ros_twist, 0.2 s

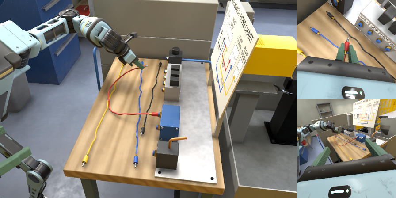R 471 -105 259, 22 97 -7, 97 -22 6, 110. L 474 586 87, 43 48 -77, 74 -67 -1, 13. Base. Camera 920 -319 700, -32 71 -63, 91 41 1

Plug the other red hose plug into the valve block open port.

right_twist: {linear: {x: 0.000, y: 0.000, z: 0.000}, angular: {x: 0.00, y: 0.00, z: 0.00}}
right_gripper: {position: 0.110}
left_twist: {linear: {x: 0.094, y: -0.114, z: -0.010}, angular: {x: 0.03, y: 0.01, z: -0.70}}
left_gripper: {position: 0.000}
cmd_vel: {linear: {x: 0.000, y: 0.000}, angular: {z: 0.00}}
